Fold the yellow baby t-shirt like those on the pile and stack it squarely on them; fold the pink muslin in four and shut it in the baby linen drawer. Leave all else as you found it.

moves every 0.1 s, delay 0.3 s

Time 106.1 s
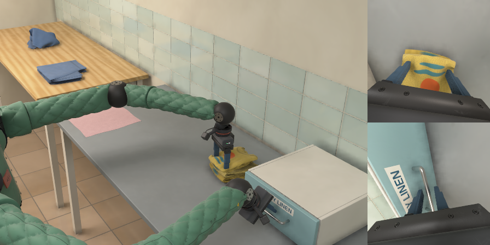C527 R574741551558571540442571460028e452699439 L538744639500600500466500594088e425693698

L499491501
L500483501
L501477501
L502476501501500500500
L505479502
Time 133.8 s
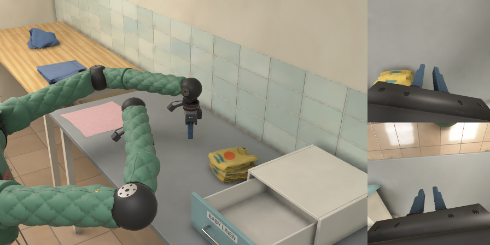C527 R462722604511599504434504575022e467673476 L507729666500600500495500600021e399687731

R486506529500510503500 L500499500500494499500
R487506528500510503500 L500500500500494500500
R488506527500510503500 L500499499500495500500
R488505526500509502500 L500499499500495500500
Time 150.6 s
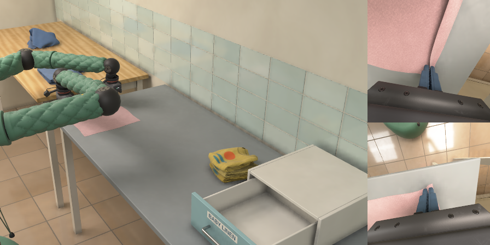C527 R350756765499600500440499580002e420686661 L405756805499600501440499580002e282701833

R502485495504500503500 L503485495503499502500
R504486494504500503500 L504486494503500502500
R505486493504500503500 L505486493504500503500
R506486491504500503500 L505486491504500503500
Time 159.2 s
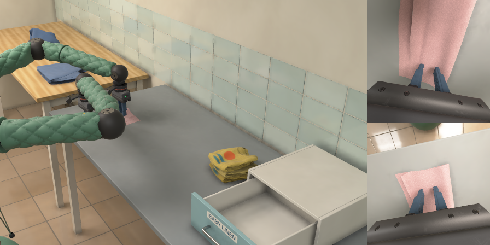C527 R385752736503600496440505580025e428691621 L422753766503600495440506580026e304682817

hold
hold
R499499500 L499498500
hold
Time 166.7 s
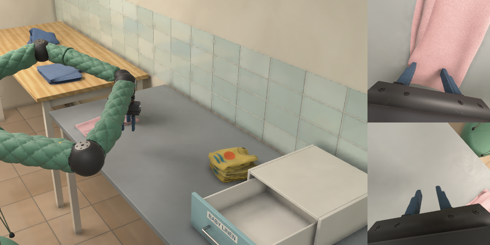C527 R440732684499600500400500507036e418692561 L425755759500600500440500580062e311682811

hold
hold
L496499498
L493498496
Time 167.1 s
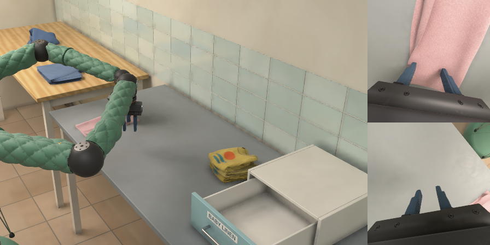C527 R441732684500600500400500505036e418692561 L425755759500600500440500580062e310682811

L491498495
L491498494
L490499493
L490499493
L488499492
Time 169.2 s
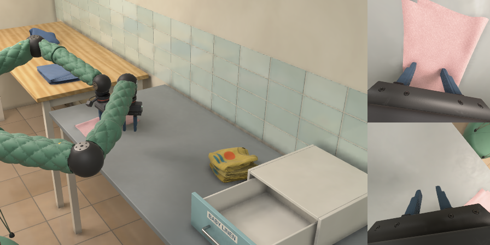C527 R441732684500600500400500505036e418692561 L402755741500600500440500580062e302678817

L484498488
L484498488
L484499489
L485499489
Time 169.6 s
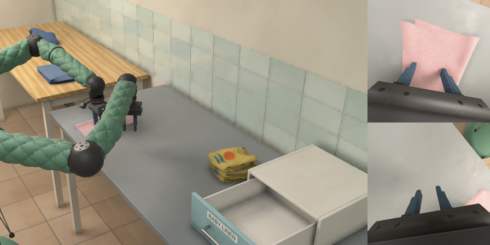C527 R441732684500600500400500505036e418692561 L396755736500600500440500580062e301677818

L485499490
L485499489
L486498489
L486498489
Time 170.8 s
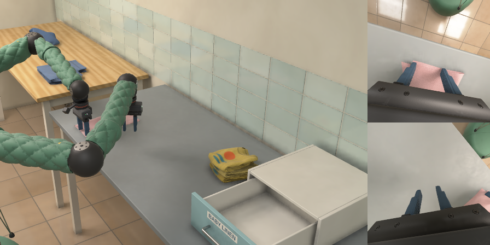C527 R441732684500600500400500505036e418692561 L380755722500600500440500580062e301674817

L498497492
hold
hold
hold
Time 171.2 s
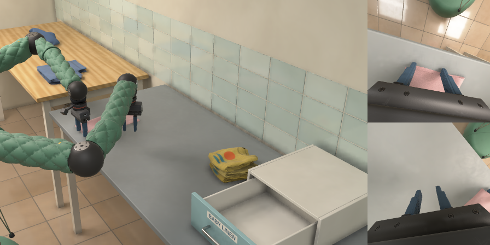C527 R441732684500600500400500505036e418692561 L379755719500600500440500580062e303674816

L500494499500500500496
L500489498500500500490
L502487498
L503487498500499500485
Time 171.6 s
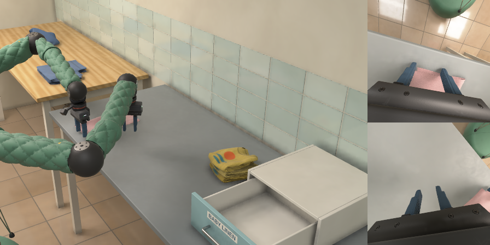C527 R441732684500600500400500505036e418692561 L379755718500600500440500580062e303674816

L505490497501499500500e507496493
L507493496501500500494e509495491
L509495496501500501500e512499489
L511495497502500501496e513503490
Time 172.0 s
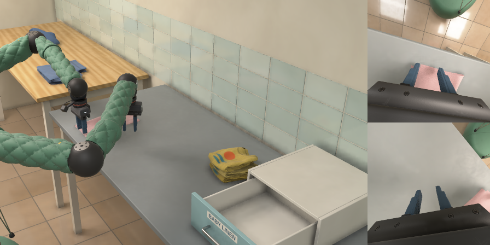C527 R441732684500600500400500505036e418692561 L380750717500600500440500580046e304672815

L514496497502500501500e514505490
L514497497501500501496e515503488
L513498498
L511498498501500500500
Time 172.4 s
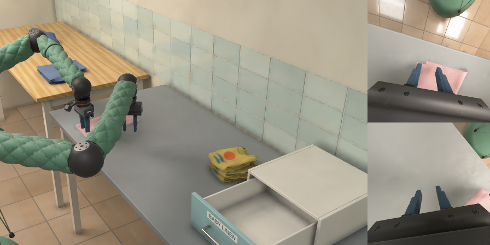C527 R441732684500600500400500505036e418693561 L385748715499600502440498580036e307669811

L506498499
hold
hold
hold
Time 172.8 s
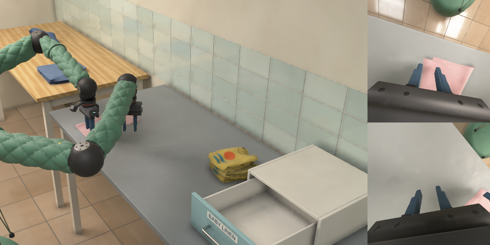C527 R441732684500600500400500505036e418692561 L391748714497600503440496580032e311669807

L499503500
L499507500
L498511500
L498512500
L498511500
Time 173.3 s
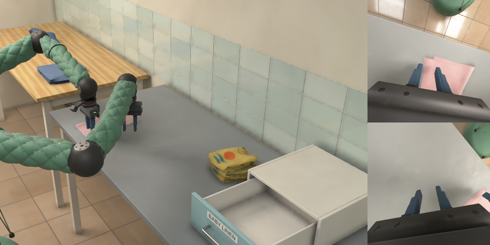C527 R441732684500600500400500505036e418692561 L391748714498600503440496580032e312669807

L498508500
L498504500
hold
hold
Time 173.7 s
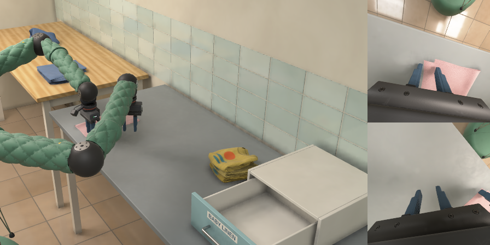C527 R441732684500600500400500505036e418692561 L391754714498600503440496580032e313672807

hold
L499499500
L499500500
L499501500
L499501500
L499501500
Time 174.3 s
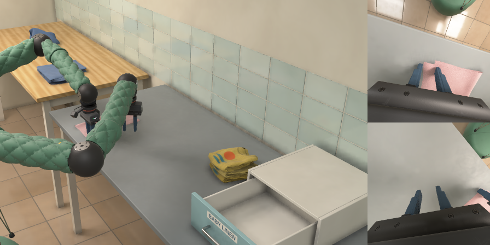C527 R441732684500600500400500505036e418692561 L391755714498600503440496580032e313673807

L498501500
L498501500
L499501500
hold
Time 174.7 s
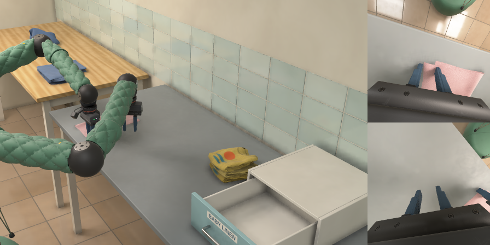C527 R441732684500600500400500505036e418692561 L391756714498600503440496580032e313674807

L499501501500500500497
L498501501
L498501501500500500493
L498501502
L498501502500500500496
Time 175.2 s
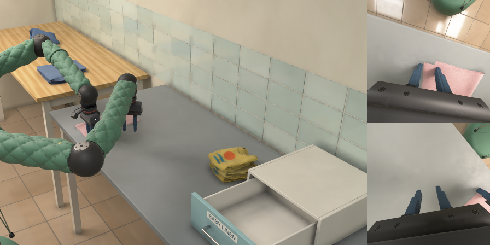C527 R441732684500600500400500505036e418692561 L391756714498600504440496580032e313674807

L497500502
L497501502500500500497
hold
L497500501500500500496
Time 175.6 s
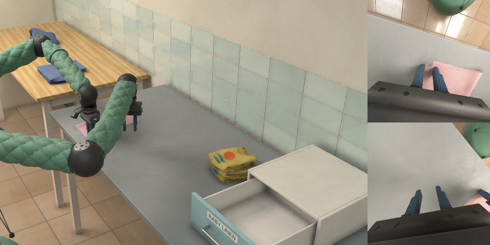C527 R441732684500600500400500505036e418692561 L390756715497600504440495580021e313674807

L497500502
L498501502500500499496
L497501502
L497501501500500500497
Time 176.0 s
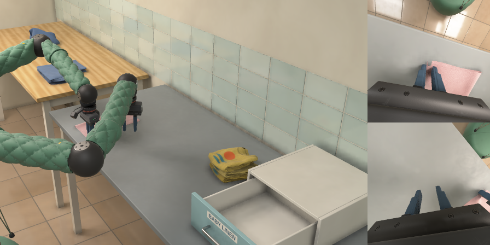C527 R441732684500600500400500505036e418692561 L390756715497600504440495580014e312674808

L497500501
L498501501499500500497
L497501502
L497501502500500500495
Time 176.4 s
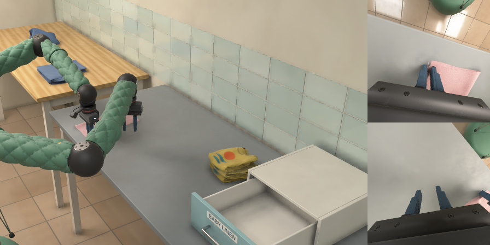C527 R441732684500600500400500505036e418692561 L390756716498600504440495580010e312674808

hold
L498500501
L498501501
hold
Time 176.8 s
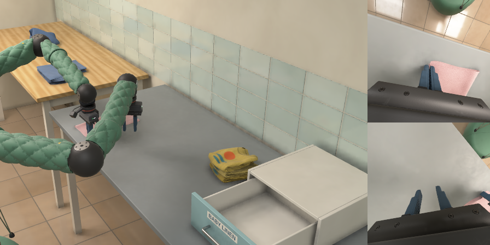C527 R441732684500600500400500505036e418692561 L389756716498600503440496580002e311674809

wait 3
L498496501
L496493502499500499500
L496490503498500499500
L496488503498500499500
L497488502498500499500
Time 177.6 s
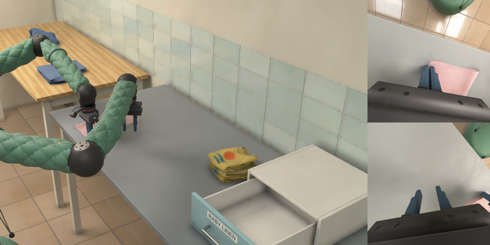C527 R441732684500600500400500505036e418692561 L389756717498600504440496580002e311674809

L497491502498501499500
L498494501
L498497501
hold
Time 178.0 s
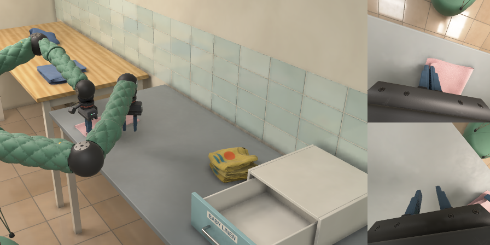C527 R441732684500600500400500505036e418692561 L388752718499600501440499580002e308673812

hold
hold
L497496502
L496494504
L495492505500499499500
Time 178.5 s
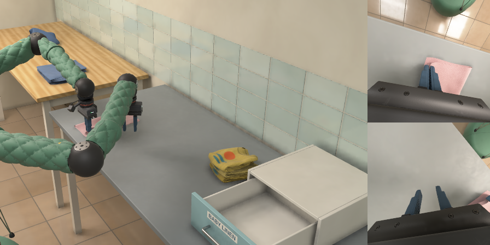C527 R441732684500600500400500505036e418692561 L387751718499600500440500580002e307673813

L494491506
L493491507
L493491507
L493491507
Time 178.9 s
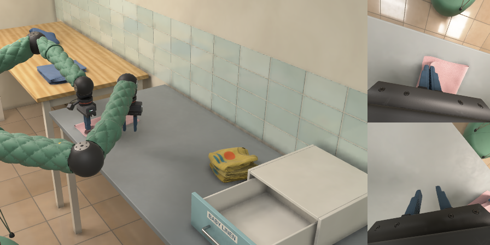C527 R441732684500600500400500505036e418692561 L386749720500600500440500580002e305672814

L493490508
L492490509e493496504
L492489509
L492488509
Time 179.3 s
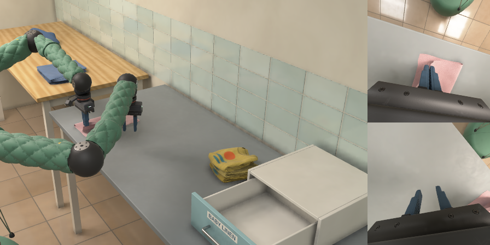C527 R441732684500600500400500505036e418692561 L384745723500600500440500580002e301671816

L491489510
L491489510
L491489510
L490488511
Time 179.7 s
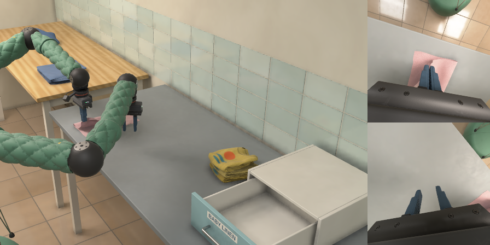C527 R441732684500600500400500505036e418692561 L381741727500600500440500580002e297668818

L490488511
L490488512
L489489512
L489490512
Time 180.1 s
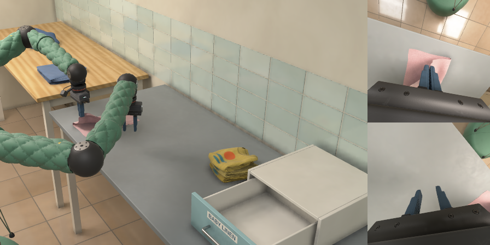C527 R441732684500600500400500505036e418692561 L377737731500600500440500580002e291667822

L489490513
L488491514e487497506
L487492514e487498506
L487492515
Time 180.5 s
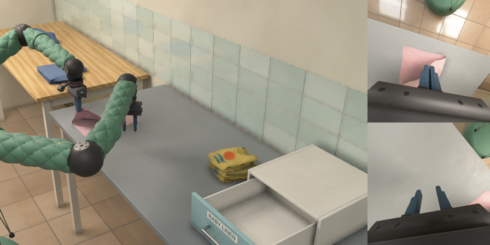C527 R441732684500600500400500505036e418692561 L373733736500600500440500580002e285666825

L487492515
L486494516
L487495515
L493498508
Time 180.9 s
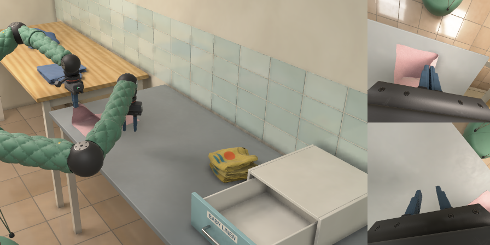C527 R441732684500600500400500505036e418692561 L368730742500600500440500580002e278664828

L499501498
L506505489
L510506485
L511508483
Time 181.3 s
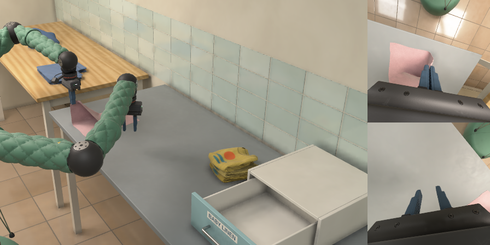C527 R441732684500600500400500505036e418692561 L365729747500600500440500580002e271665831

L510508484e522503490
L509508485
L508507487
L508508487
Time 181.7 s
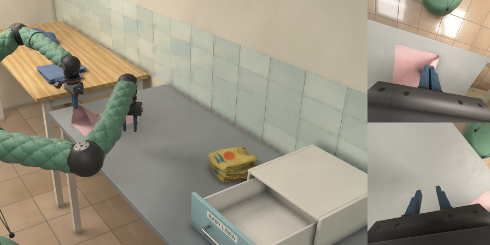C527 R441732684500600500400500505036e418692561 L369733740500600500440500580002e278666829

L508509488
L507510488
L507509489
L506509489
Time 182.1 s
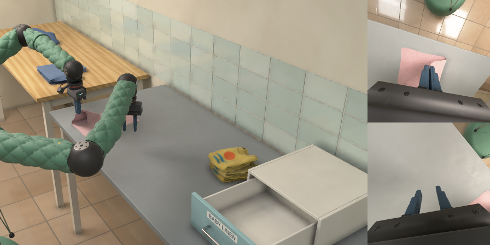C527 R441732684500600500400500505036e418692561 L373736735500600500440500580002e285666825

L506509490
L505509491
L506510491
L505510491e514506492
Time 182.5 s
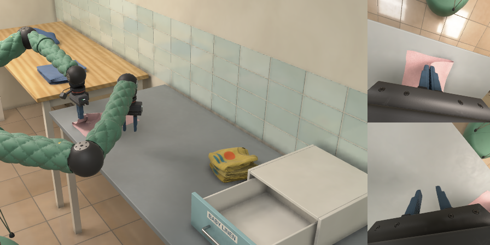C527 R441732684500600500400500505036e418692561 L377741730500600500440500580002e291668822

L505509491
L504508492
L504508492
L503508494
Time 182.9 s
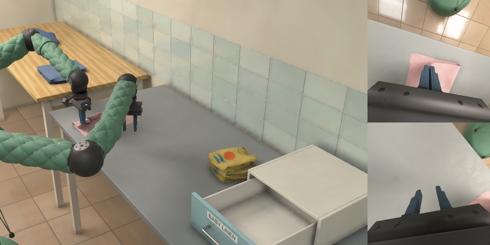C527 R441732684500600500400500505036e418692561 L380746726500600500440500580002e296670820

L503508494
L502508495
L502508495
L501507496
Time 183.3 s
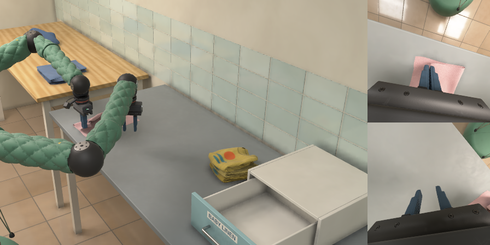C527 R441732684500600500400500505036e418692561 L382750723500600500440500580002e300672817

L501506496
hold
hold
hold
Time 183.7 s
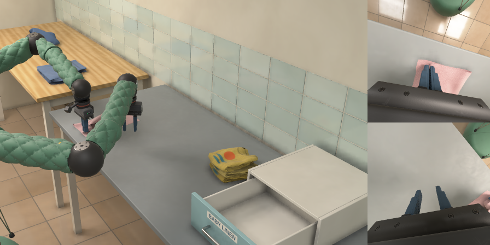C527 R441732684500600500400500505036e418692561 L383754721500600500440500580002e303674816

L499500500500500500510
L500501499500500500522
L502501497
L503499495500500500511
L503499494
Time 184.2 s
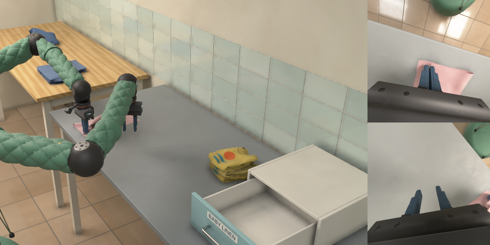C527 R441732684500600500400500505036e418692561 L383754721500600500440500580006e304675816

L502498494500500499507
L502498496
L501496497
L500492499
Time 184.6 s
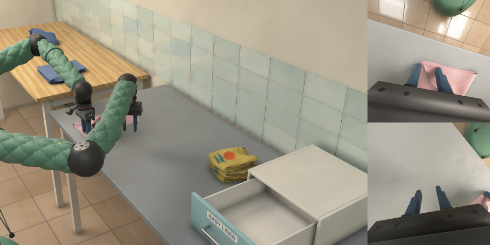C527 R441732684500600500400500505036e418692561 L385755719500600500440500580035e306675814

L500487501e502496497
L501480504e499491498
L501474507500501500497
L504469514500504500500
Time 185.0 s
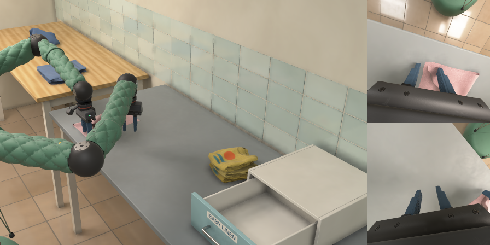C527 R441732684500600500400500505036e418692561 L386754717501600500440500580043e307675813

L507467520500508500500
L510468525500511500500
L511470528500513500496
L511474529500514500500e493498505
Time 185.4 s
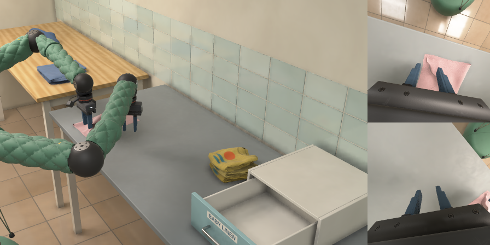C527 R441732684500600500400500505036e418692561 L387744721501600500442500581040e304670814

L510480528501513500500
L506488517500508500500
L501495507500503500500
hold
